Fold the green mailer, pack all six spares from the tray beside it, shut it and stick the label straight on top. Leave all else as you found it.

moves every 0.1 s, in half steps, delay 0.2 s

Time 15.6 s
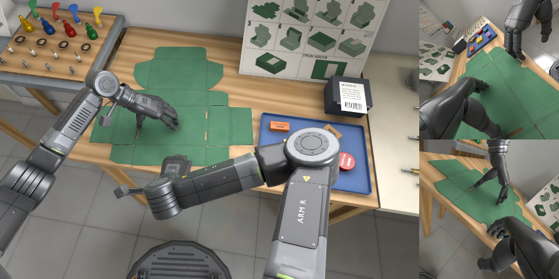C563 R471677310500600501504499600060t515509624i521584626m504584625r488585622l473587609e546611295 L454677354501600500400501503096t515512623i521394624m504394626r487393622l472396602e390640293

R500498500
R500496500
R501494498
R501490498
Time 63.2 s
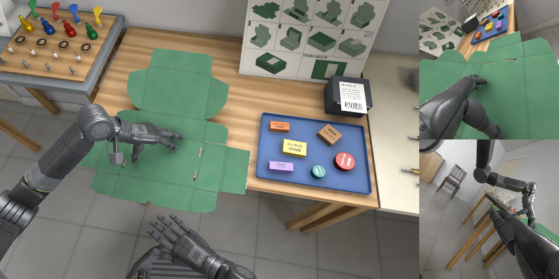C563 R472694266457585530431448550028t556604574i526643597m505650606r482645598l460621588e576646203 L453677330496599489409492460096t515512623i523381618m505349605r486378615l468389598e377651279

R506526499500502500500l500499501 L500488493501520498500
R508530498l500502497 L500496500501528498500
R508528498500502500500 L501500503503534499500
R508526498500502500500 L502500504503536499500
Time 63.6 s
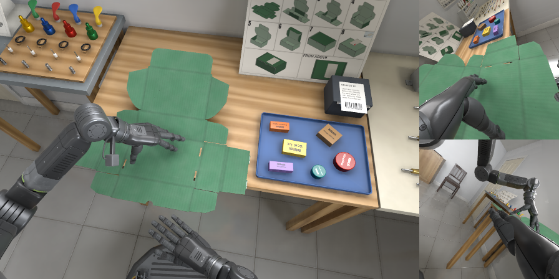C563 R473698265458585530431448551028t556604574i526643597m505650606r482645598l461620589e574647201 L453674328495599491405493468096t515512623i523381618m505349605r486378615l468389598e376650280

R508524498m500499500 L506500506503536499500
R508520498500502500500m500503496 L506500509501536498500
R507514500 L506502513501536498500
R505510503500502500500 L505502518501532498500
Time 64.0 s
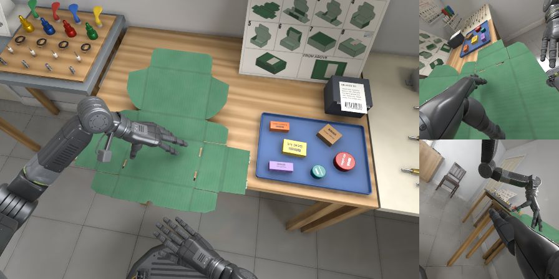C563 R475704265458585531432448551027t556604574i526643597m505648608r482645598l461621588e573647198 L454674328494600494401493492096t515512623i523381618m505349605r486378615l468389598e379647284

R506504506500502500500 L505502518503528499500
R507502512 L505502518503524499500
R506500516 L503502514501518498500
R506500523 L502508508500510500500
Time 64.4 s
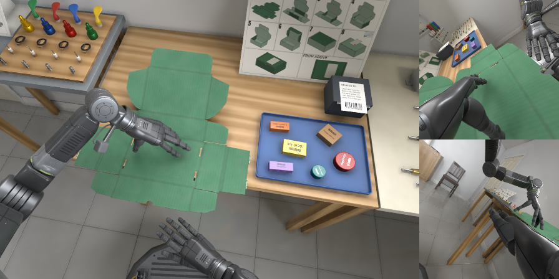C563 R476705265458585531433447552028t556604574i526643597m505650607r482645598l461621588e573648198 L455675332494600496401494513096t515512623i523381618m505349605r486378615l468389598e383644288

R503500528 L500516504
R502500530 L499518502
R500498529 L498518499
R501498524 L498514499
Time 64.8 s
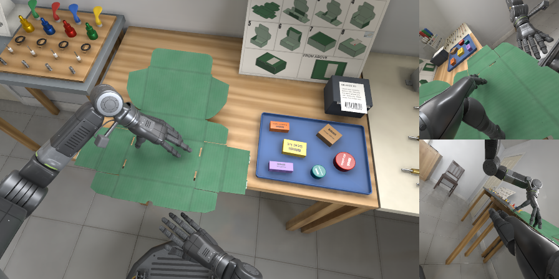C563 R477706270458585531433448552028t556604574i526643597m505650606r482645598l461621588e574648203 L456677333493600497402494520096t515512623i523381618m505349605r486378615l468389598e384644288

R501498517 L497514501i500497498
R501496513 Li499495496r500501501
R501492506 Li499494496
R499486502500502500500 Lr500502502
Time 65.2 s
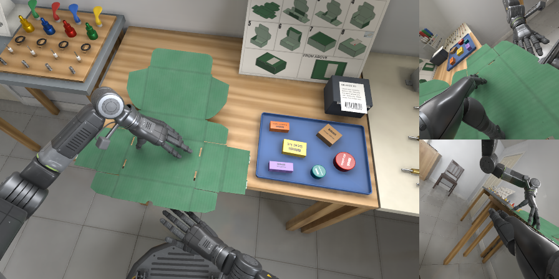C563 R478705274458585531433448552028t556604574i526643597m505650606r482645598l461621588e574649206 L456678333494600497402495520096t515513623i523380618m505349605r486377615l468389598e384645288

R498480499l500499501 Li499494496
R495476497500504500500l499502497 L498512499i500494496r499503502
R496474495500506500500 Lr499504501
R495472497500506500500
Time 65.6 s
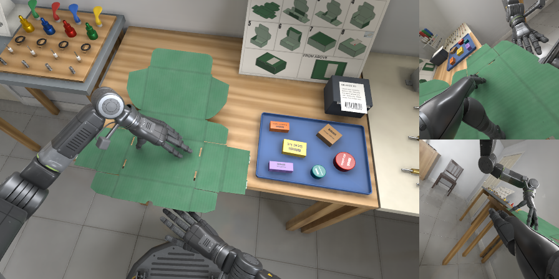C563 R478703274458585532433448553028t556604574i526643597m505650606r482645598l461620589e575648205 L456678333494600498402495520096t515513623i522376615m505349605r486377616l468389598e384645288

R496472500500506500500
R496470502500504500500e502496497
R495470504500504500500r500502498
R497470505501504498500 Li500508506r500499500
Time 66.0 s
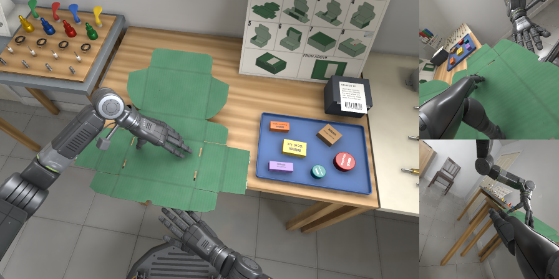C563 R477698273460585533435448556028t556604574i526643597m505650606r482643599l460621588e574647202 L456678333494600498402495520096t515514622i522372612m505349605r486378615l468389598e384645288

R496472507500504500500r500503497 Lr500499501
R496472509500504500500r500502497 Li500508505
R499472513r500501498 Li501510506
R499474516
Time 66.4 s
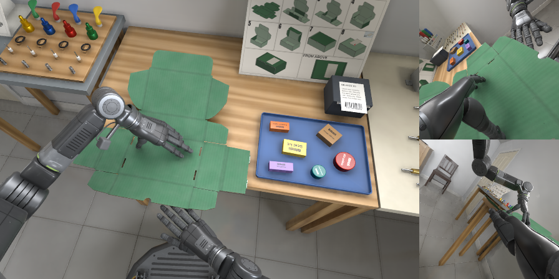C563 R477693274461586534437448558028t556604574i526643597m505650606r483643600l460621588e575647202 L456678333494600498402495520096t515515622i522375614m505349605r486378616l468389598e384645288

R500476519r499505494 Li502511507r499498498
R500476522499500497500r498506493e514490533 Li502514508r499497497
R502474523498500496500r497505494 Li500504502r500500499
R505476525496498495500r497505494l499503495
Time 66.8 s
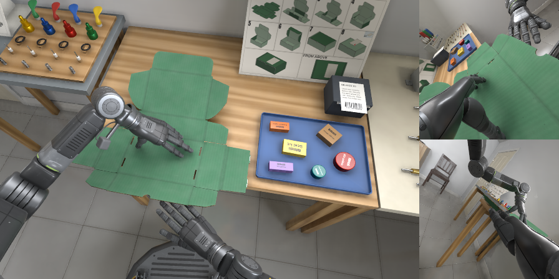C563 R477688276461585534437448558028t556604574i526643597m505650606r484643600l461620589e577646206 L456677333495600498402495519096t515516622i523377616m505349605r486377616l468389598e385645288

R508478524496498495500l498504494 Li500505503
R508478524494498494500r496504495l498504493 Li501511506
R506478523494498494500l497504493 Li503510506
R506480523494496494500r497503496l496505492 Li504512507
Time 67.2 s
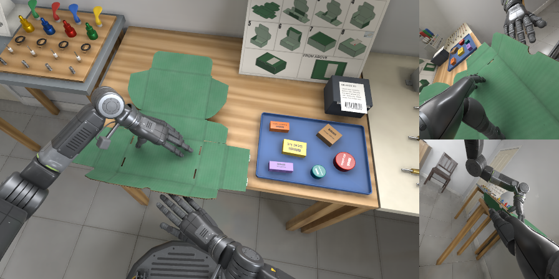C563 R479685280464587532435452559028t556604574i526643597m505650606r483645597l462620590e580643214 L456677333494600498402495519096t514516621i521376615m505349605r486377615l468389598e385644288

R506482520494498494500l496505491 Li505512507
R505486518496498495500r498501498l496505491
R504490512498498496500l496505490
R503494509498500496500r501498503l495505489
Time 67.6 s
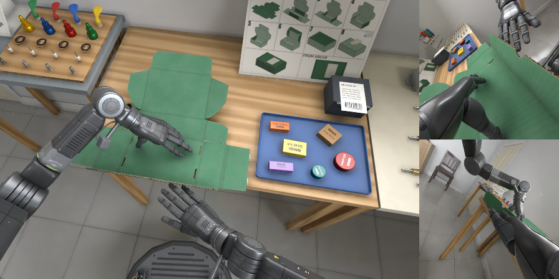C563 R480682282467590528432457559028t556604574i526643597m505650606r481648594l462620589e583640221 L456678334495600498402496519096t515516621i523378616m505349605r486378615l468389598e385644288

Rr502498504l495504490 Li498501501
Rl494506489 Li496499499r500500501
Rr501498502l496503496 Li496498498r500501502
Rr501500499l497501499 Li497502500r501502502
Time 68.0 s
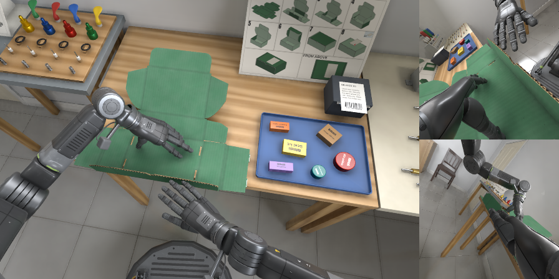C563 R481681283468591526431459559028t556604574i526643597m505650606r481646596l460624580e583639223 L456679333495600497402496519096t514515622i523378616m505349605r485377615l468389598e384645288

Rr501500499l498500501 Li499505503r503504502
R500500504496500500500r501500500l498500502 Li502506504r504506502
R501500506492500502500r500499501l498500502
R502500508487500501500l498499502 Li503502502r501501500
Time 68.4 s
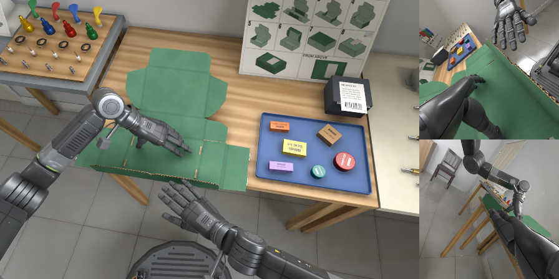C563 R481681283468591527431458559028t556604574i526643597m505650606r483645596l459626579e583639223 L456678333495600498402495519096t514515622i520378616m505349605r485377615l468389598e384645288

R502498511483500501500l499498503 Li505503502
R506496513479502499500 Li506504503
R506492516479502496500l499498503 Li506505503r499501501
R506488516478502493500 Li506506504r499502502
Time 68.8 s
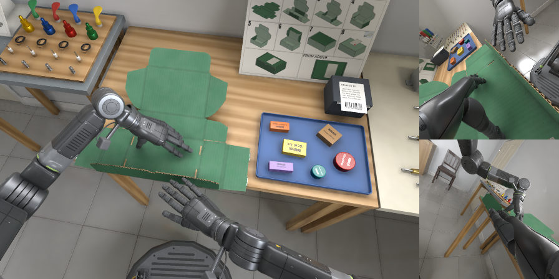C563 R481680284467592520431462562028t556604574i526643597m505650606r483644598l459626581e584637227 L456678333495600498402495519096t514515622i522379617m505349605r486377615l468389598e384645288

R505484518478502493500l497498503 Li504507504r499503502
R505486518479502491500
R506488520480504490500m500499500l497498501
R505488522482504488500m500503496
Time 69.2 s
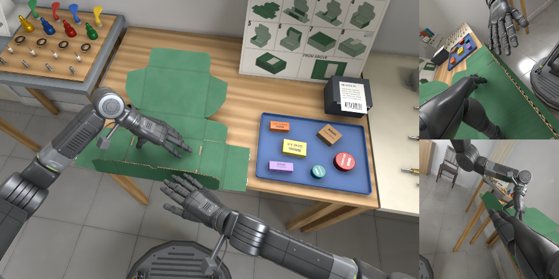C563 R482677286470595508431472567028t556604574i526643597m505650606r483644597l461624584e585635235 L456678334495600498402495519096t515515622i525380617m505349605r486378616l468389598e384645288

R504490524483504486500l496500499
R504494524484504487500l496499501
R503498525485504486500l496500500
R503500525485504486500
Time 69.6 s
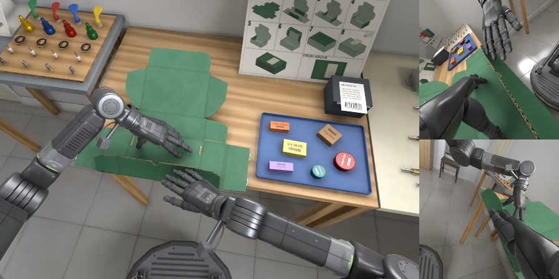C563 R483675290477597498430485570028t556604574i526643597m505650607r482644597l460623585e583635243 L456678334495600497402496519096t515515622i525380618m505349605r486378616l468389598e384645288

R501502524486504484500l497500499
R500506522488506485500
R500510519493506486500r499499501
R501514517493506488500
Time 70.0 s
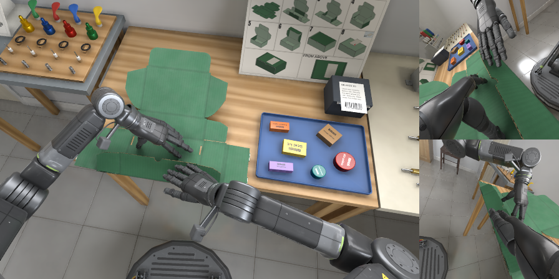C563 R484675293486599491431497572028t556604574i526643597m505650606r484644597l459622586e579636250 L456678334495600497402496519096t515515622i525380618m505349605r486378616l468389598e384645288

R502516516492504490500l498501499 Li498499499r501500500
R502514511r495499502 Li496497498r502499499
Li495494496
Rr493499502l500500499 Li497494496r503499499
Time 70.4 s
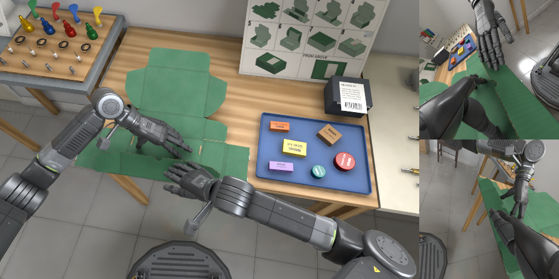C563 R484675295490599491432500573028t556604574i526643597m505650606r489645596l459622585e577637252 L456678333495600498402496519096t514515622i523380618m505349605r485378616l468389598e384645288

Rr492499502 Li500494496r503501500
Rr491498502 Li504497498r503502501
R501508506492500497500m500499500r490498502l500500501 Li506502501r502503502
R502506501494500501500m500503496r489497502l501499502
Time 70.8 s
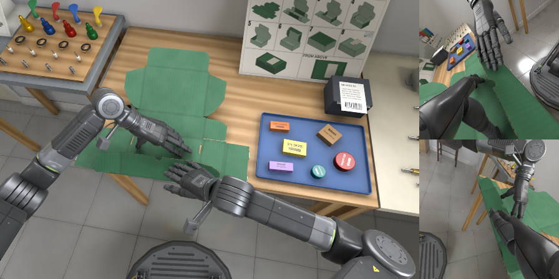C563 R484675295490599491432500573028t556604574i526643597m505650606r489646597l459623584e577637252 L456679333494600498402495519096t513515622i520374613m505349605r486376614l468389598e384645288

R504504498500498507500r489498502l501500501
R505504492504496512500r488498502 Li498503502r498501501
R507504485508496517500r488497502 Li496501501r497502502
R504506479511498519500 Li495501500r496503502
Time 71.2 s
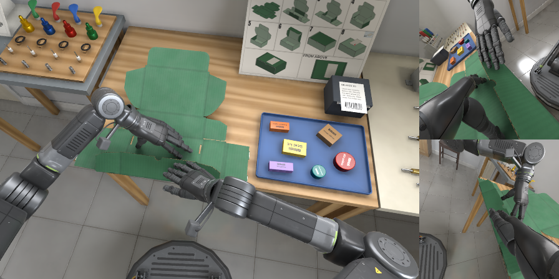C563 R484675294486599493430495571028t556604574i526643597m505650607r484646597l460623585e580636248 L456679334495600498402495519096t514515622i525377616m505349605r487377615l468389598e384645288

R499512476517498518500r494497502 Lr497504502
R496520473521500519500r498499501 Li498500500r498505502
R494524472522500517500r500499501 Li501497498r500505502
R492526471524498515500r502499501
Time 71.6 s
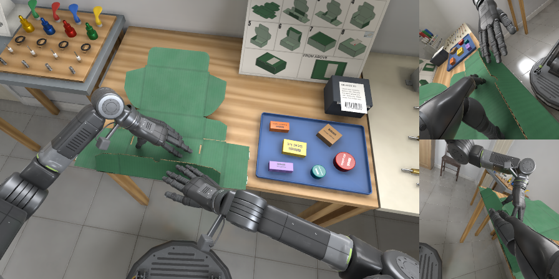C563 R483676290474597503429479568028t556604574i526643597m505650606r474644598l460623585e584634237 L456678333495600498402495520096t513515622i521378616m505349605r484378616l468389598e384645288

R494530472525496514500r502500501
R493534474525496514500r503501500
R494534477524496511500r505501499l500500499
R491532480522498510500r505502498
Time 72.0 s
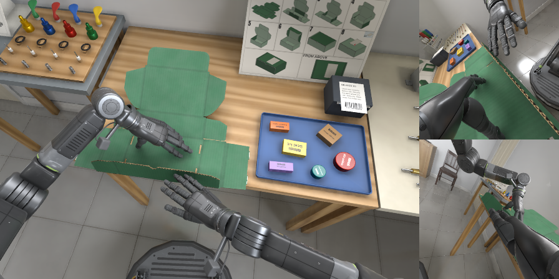C563 R482681285464591519432460561028t556604574i526643597m505650606r477644598l460623585e585637225 L456679333495600498402495520096t514515622i522378616m505349605r485378615l468389598e384645288

R494526484517498506500r503502498l499500500
R495520490513498506500r501503497l500500501
R496512495r500502498l500500501
hold
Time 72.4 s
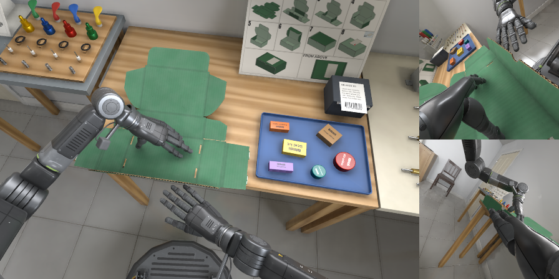C563 R480686282458586531433448553028t556604574i526643597m505650606r482645598l460623584e582641215 L456679333495600498402495520096t514515622i522378616m505349605r485378615l468389598e384645288

R497500501500500500500l500500499
R499500502l500499500
Rr500499501
Ri501499501l500502497
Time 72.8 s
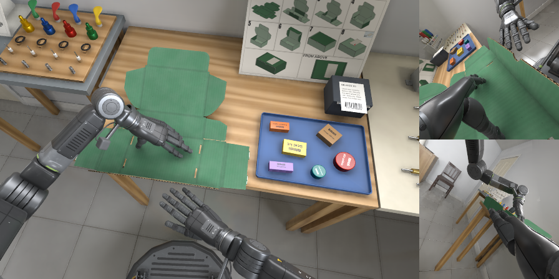C563 R480687281457584532433446552028t556604574i526643597m505650606r482647596l460623585e581641214 L456679333495600498402495520096t514515622i522378616m505349605r485378615l468389598e384645288

Rt500497504i501494507m500492507r501496505l499504495
Rt498490511i502487512m500439521r502467522l501490508
Rt491484516i502475519m500399493r506414515l508447517
Rt481480515i501474517m501408448r507399470l516418492
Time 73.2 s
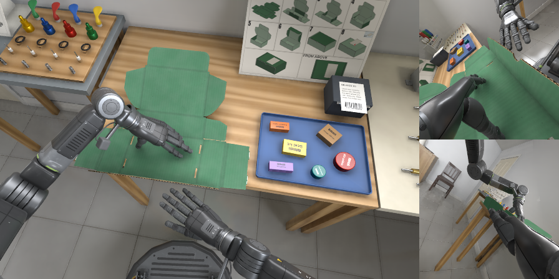C563 R480688281457584532433446552024t555602577i527640601m505643614r482643600l460622587e581641214 L456679333495600498402495520096t514515622i522378616m505349605r485378615l468389598e384645288

Rt482485509m497456437r505432442l514434459
Rt488493504i500491505m500492467r502479452l512472453
Rt495497500m501499493
Rt498497500m501501496r500500494
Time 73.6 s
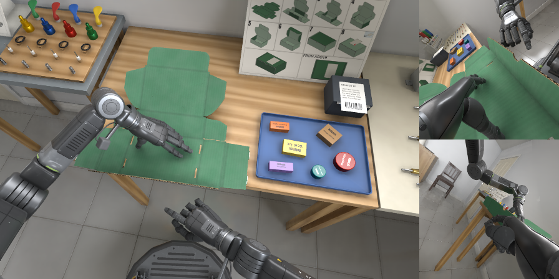C563 R480688281457584532433446552000t536581594i529612620m505539570r490536572l477537570e581641214 L456679333495600498402495520096t514515622i522377616m505349605r485378615l468389598e384645288

R503498502500502500500t500497501r500501496l500501497
R517496504502504501500t500498501m500501497
R533494507502508501500
R550490511503512502500
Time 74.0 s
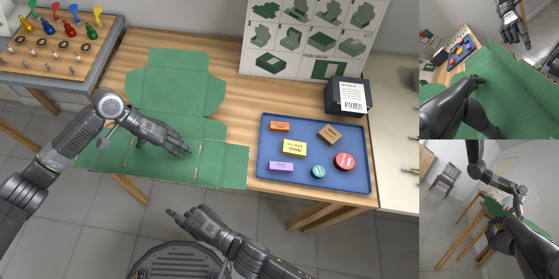C563 R480687281457584533434446552000t533578595i529610621m506540564r490537560l478537555e582641213 L456679333495600498402495520096t514515622i522377616m505349605r485378615l468389598e384645288

R563488517502518504500
R574486519504520505500
R581486522505522503500
R582484520505522503500
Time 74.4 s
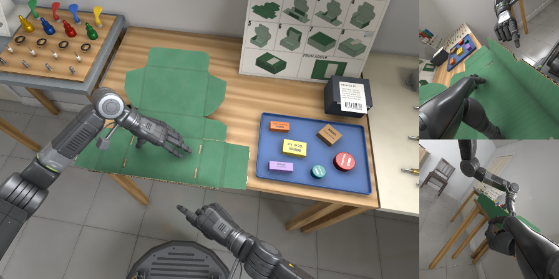C563 R491685284458583538440444557000t533578595i529610621m505540564r490537559l478538554e583636203 L456679333495600498402495520096t514515622i522377616m505349605r485378615l468389598e384645288

R571486522503520502500
R544488524502512501500
R518490528502504501500 Li502503502r502500500
R503490535502496501500 Li503502502r503500501
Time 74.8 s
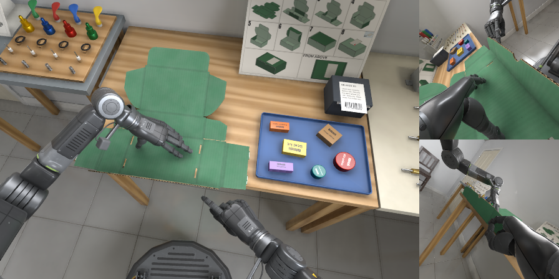C563 R507682288462581546450441563000t533578595i529610621m505540564r490537559l478538554e583631195 L456679333495600498402495520096t514515622i522377616m505349605r485378615l468389598e384645288

R501490539502490501500 Li504502501r504500501
R502490537502488501500
R503492533502488501500 Li503499500r502502501
R502494530502488504500 Li501496498r500503501
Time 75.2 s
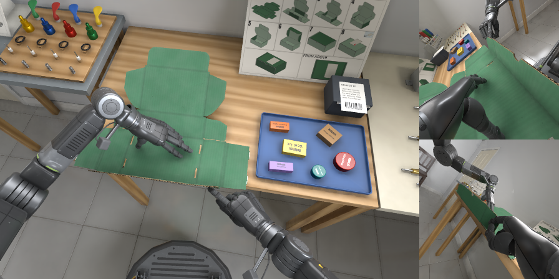C563 R508681294460580545448440560000t533578595i529609622m505540564r490537559l478538554e587629204 L456678333495600498402495519096t514515622i524378617m505349605r487377616l468389598e384645288

R499494531503488502500i499501499
R495494530502488501500 Li497505503r497501500
R492492531502488501500i499502499 Li495507504r497502501
R488492530501488503500 Li494507504r496503501
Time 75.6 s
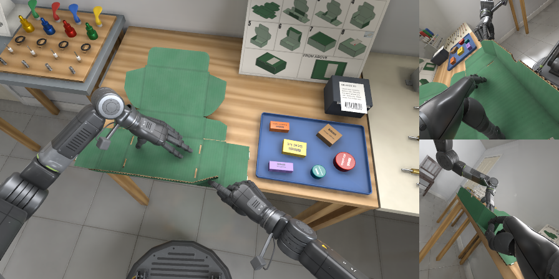C563 R508680300455578543444438554000t533578595i529608622m505540564r490537559l478538554e590626214 L456679333495600498402495519096t514515622i525376615m505349605r487377615l468389598e384645288

R486494529501488503500 Lr497503502
R485496526501490503500i499503499 Li497505503r499503502
R484496525502490504500 Li499504502r501503502
R480498523502488504500i500503499
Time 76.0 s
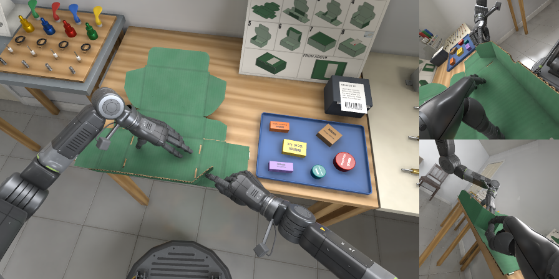C563 R506679305450577540440436549000t533578595i529608622m505540564r490537559l478538554e591625223 L456678333495600498402495520096t513516622i521379617m505349605r484378615l468389598e384645288

R479500522502488501500i500503499
R478500519502488501500
R478500516501488503500
R476500515501488503500i500502499
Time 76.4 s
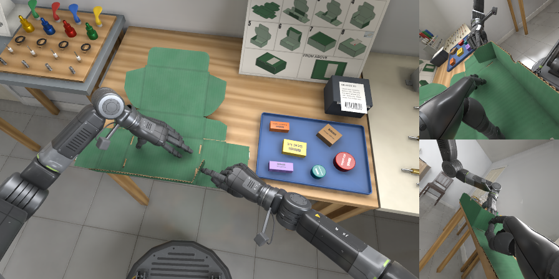C563 R503678309446576537438435543000t533578595i528610621m505540564r490537559l478538554e590627230 L456678333495600498402496520096t514516621i521380617m505349605r485378616l468389598e384645288

R475500513501488503500
R475500510502488501500i501502500
R477500506502488501500i501501500
R483500504
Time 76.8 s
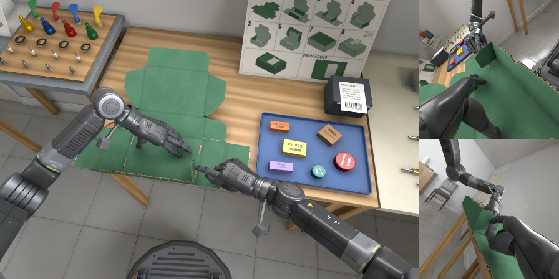C563 R498678312441574533436433538000t533578595i528611621m505540564r490537559l478538554e588629235 L456678333495600497402496520096t514516621i521380617m505349605r485378616l468389598e384645288

Ri501499500
hold
hold
Ri500499500
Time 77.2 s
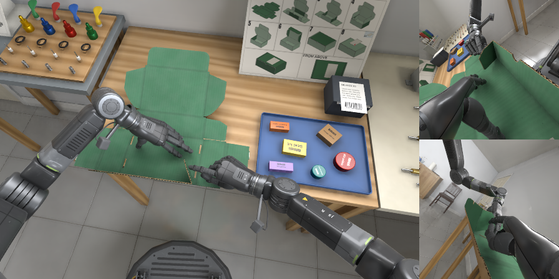C563 R496679312440574531435432534000t533578595i529612621m505540564r490537559l478538554e587629237 L456678333495600497402496520096t514516621i521380617m505349605r485378616l468389598e384645288

R502498501498500499500
R516492501498498496500
R533488505497496491500i500499501
R549484508495492485500
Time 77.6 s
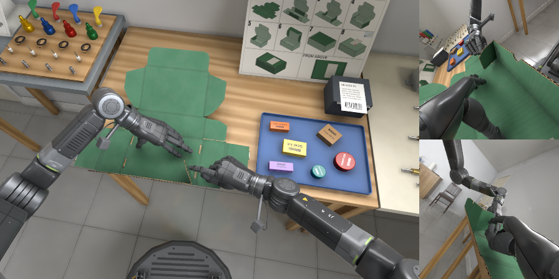C563 R496679312440574530435433535000t533578595i529611621m505540564r490537559l478538554e588628237 L456678333495600497402496520096t514516621i521380617m505349605r485378616l468389598e384645288

R559486512493490481500
R564488515490488479500
R566492519489486476500
R564496527491484473500
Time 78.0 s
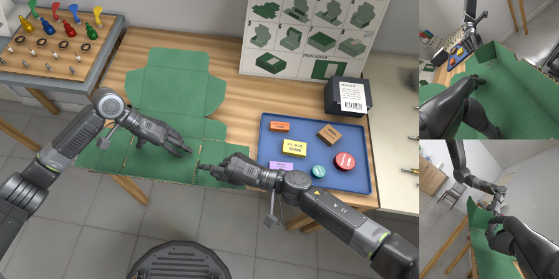C563 R507676313446581524427441533000t533578595i529610622m505540564r490537559l478538554e591618239 L456678333495600497402496520096t514516621i521380617m505349605r485378616l468389598e384645288

R561498535491484473500
R557502544491484473500
R551506547493484474500
R540510549495486475500
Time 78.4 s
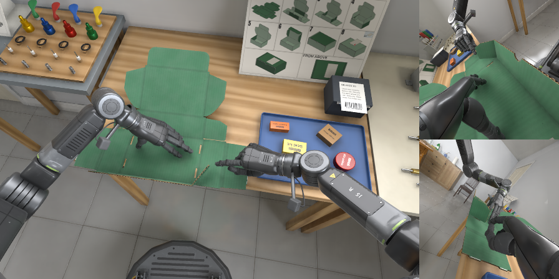C563 R520676318459590514415456528000t533578595i529610622m505540564r490537559l478538554e591613245 L456678333495600497402496520096t514516621i521380617m505349605r485378616l468389598e384645288

R531510544492488478500
R522508536494490484500
R514506523498492489500
R507504512
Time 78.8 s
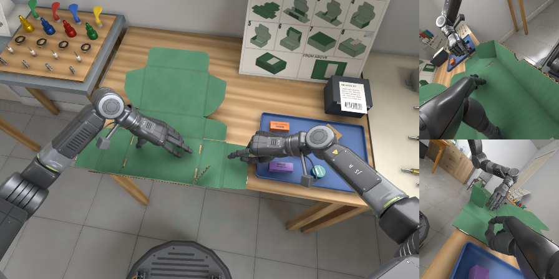C563 R529679327472596506407471522000t533578595i529610622m505540564r490537559l478538554e588613255 L456678333495600497402496520096t514516621i521380617m505349605r485378616l468389598e384645288

R501500503499500497500
hold
R497496501
hold
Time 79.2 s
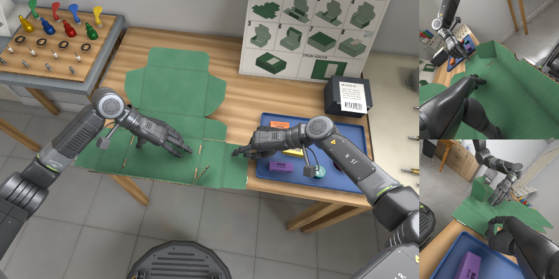C563 R530680329475597504405475520000t533578595i529610622m505540564r490537559l478538554e587613256 L456678333495600497402496520096t514516621i521380617m505349605r485378616l468389598e384645288

R502492511501500498500
R509486523502498497500
R519476541504498493500
R525470554504498491500
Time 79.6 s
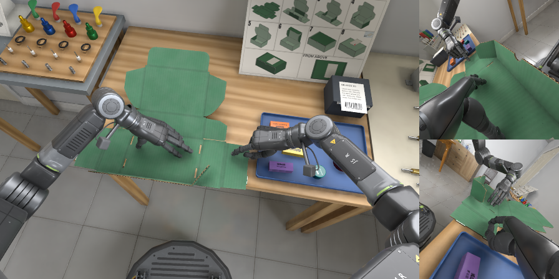C563 R531679330476597505405475520000t533578595i529610622m505540564r490537559l478538554e586612258 L456678333495600497402496520096t514516621i521380617m505349605r485378616l468389598e384645288

R529466562504498491500
R528468561503498492500
R524472551503498492500
R517478540502498494500
